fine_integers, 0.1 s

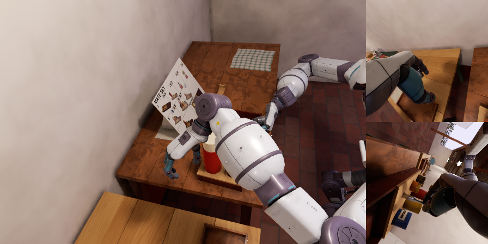R 622 16 138, 92 35 -20, -35 94 3, 2, tips 22 48 153, 30 71 155, 6 71 155. L 775 407 313, 0 0 -100, -70 -72 0, 64, tips 22 -16 153, 30 -100 155, 5 -100 155. Base. Camera 525 887 1027, 31 -66 -69, -94 -31 -13
62239,1588,13818,-2978,17520,2821,245,2177,4801,15339,3001,7069,15481,579,7103,15466,77545,40668,31342,29094,-11771,4,6407,2154,-1558,15339,2996,-9999,15464,547,-10011,15457,0,0,0

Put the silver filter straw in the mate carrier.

62261,1586,12577,-2976,17516,2821,0,2268,6096,14906,2950,6353,15237,609,6692,15288,77553,40669,31334,29094,-11770,4,6400,2129,-1594,15337,2973,-10061,15462,552,-10015,15452,5,-3,1
